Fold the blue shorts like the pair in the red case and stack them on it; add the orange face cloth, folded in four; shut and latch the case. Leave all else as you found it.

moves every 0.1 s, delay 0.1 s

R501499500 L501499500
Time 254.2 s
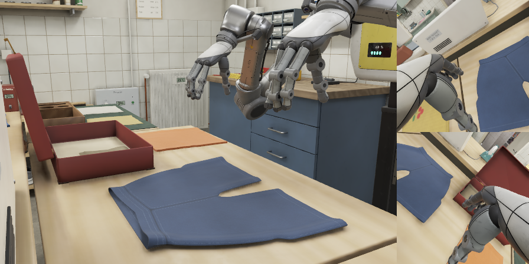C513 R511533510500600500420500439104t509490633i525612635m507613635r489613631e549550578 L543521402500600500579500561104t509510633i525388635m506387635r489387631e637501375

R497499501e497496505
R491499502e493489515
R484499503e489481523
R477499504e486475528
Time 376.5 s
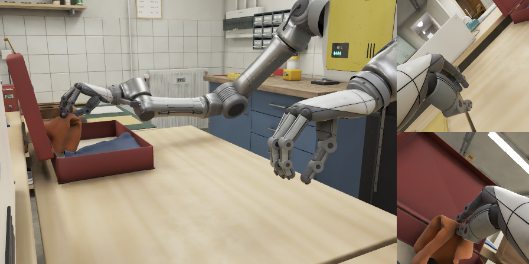C513 R403549513432565466442424471000t517540634i527555636m503552636r489550631e529548574 L538547382470594485593533518026t515470634i525428635m506428635r489428632e633458347

R506506509501500497500t505539480
R506506509501500497500t505539480
R507506509501500498500t505538480
R507505510501500497500t505539480
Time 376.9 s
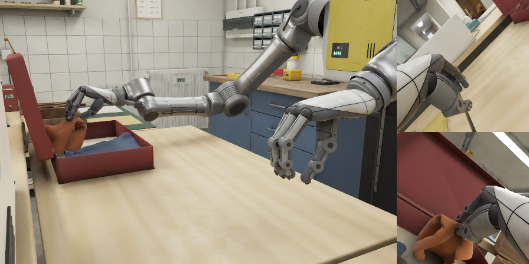C513 R405552516435568467439427469000t517540634i527555636m503552636r489550631e531547579 L538547382470594485593533518026t515470634i525428635m506428635r489428632e633458347

R507505510502500497500t505539480
R507505509502500497500t505539480
R508505509501500496500t505539480
R508505509501500496500t505539480
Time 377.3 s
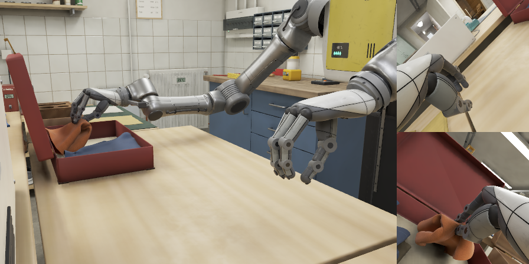C513 R408554520437571468437430468000t517540634i527555636m503552636r489550631e532546585 L538547382470594485593533518026t515470634i525428635m506428635r489428632e633458347

R507504509502500496500t505539480
R507505509502500496500t505539480
R507504509502500496500t505539480
R508504509502500496500t505539480
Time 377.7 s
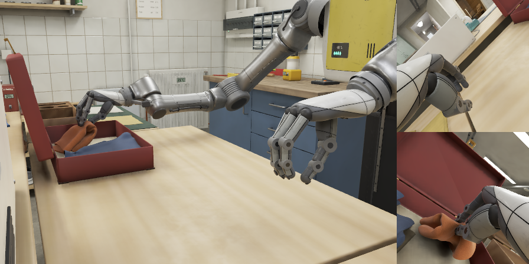C513 R411557524442576470432435466000t517540634i527555636m503552636r489550631e533544591 L538547382470594485593533518026t515470634i525428635m506428635r489428632e633458347

R507503508502500496500t505539480
R507503507502500495500t505539480
R507503506503500495500t505539480
R507502505503500495500t505539480
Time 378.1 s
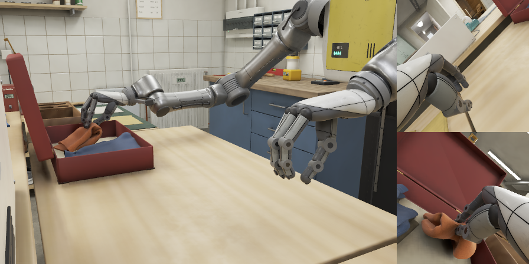C513 R414560528447580473428440464000t517540634i527554636m503552636r489550631e533540597 L538547382470594485593533518026t515470634i525428635m506428635r489428632e633458347

R507502505502500494500t505539480
R507502505502500494500t505539480
R507501505503500495500t505539480
R506501505503500496500t505539480e495487509
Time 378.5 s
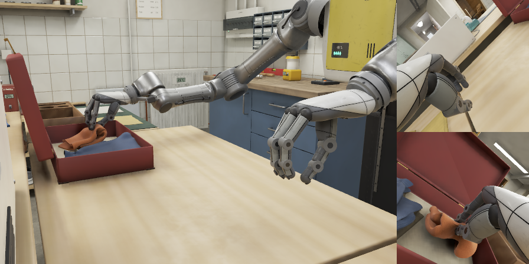C513 R417561530453585476424447462000t517540634i527554636m503552636r489550631e532535601 L538547382470594485593533518026t515470634i525428635m506428635r489428632e633459347

R505501503502500496500t505539480e495488507
R504501502t505539480e496492504
Rt505539480e498495502
R502499501500500499500t505539480
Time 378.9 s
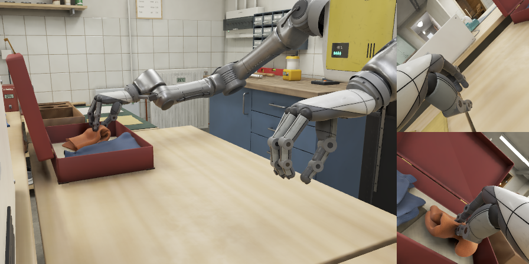C513 R419562531458588478421452461000t517540634i527554636m503552636r489550631e531531605 L538547382470594485593533518026t515470634i525428635m506428635r489428632e633458347

Rt505539480
Rt505539480
Rt505539480
Rt505539480
Rt505539480
R501498500t505539480
Rt505539480
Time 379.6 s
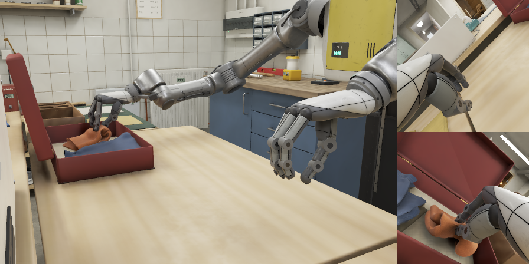C513 R419562532458588478421453460000t517540634i527554636m503552636r489550631e531530605 L538547382470594485593533518026t515470634i525428635m506428635r489428632e633458347

Rt505539480
R501499500t505539480
Rt505539480
Rt505539480
R503499500501500499500t505539480
R504500500502500497500t505539480
R506500501503500494500t505539480
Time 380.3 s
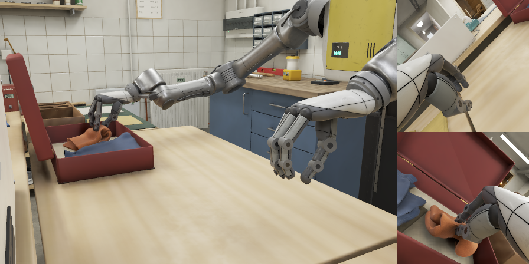C513 R420562531459589479421454460000t517540634i527554636m503552636r489550631e531530606 L538547382470594485593533518026t515470634i525428635m506428635r489428632e633458347

R508501501504500492500t505539480
R508500501504500492500t505539480
R508500500504500492500t505539480
R507500501504500494500t505539480
